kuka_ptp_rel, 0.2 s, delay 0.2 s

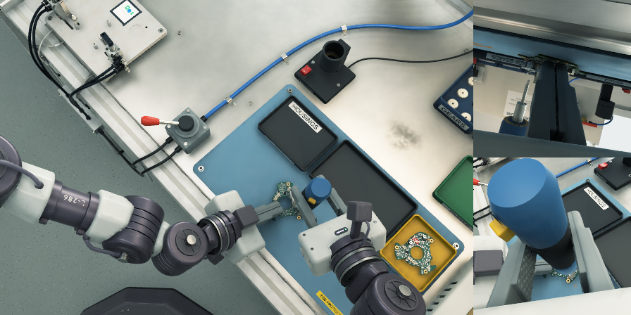R joints 86 107 -131 130 10 -4 -120, 401 -370 153, 82 36 -44, 42 -91 3, 32. L joints 65 -18 -126 80 6 -44 -86, 395 -342 9, 43 -74 -52, 87 50 0, 0. Torso joints 757. Camera 209 -266 862, 31 1 -95, 3 -100 0

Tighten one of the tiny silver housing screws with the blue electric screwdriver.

R: PTP_REL {A1 0.04, A2 -0.14, A3 -0.20, A4 -0.18, A5 0.16, A6 0.08, A7 -0.02}
R: GRIP(0.0)
L: PTP_REL {A1 0.00, A2 0.01, A3 0.01, A4 -0.04, A5 -0.01, A6 0.05, A7 0.02}
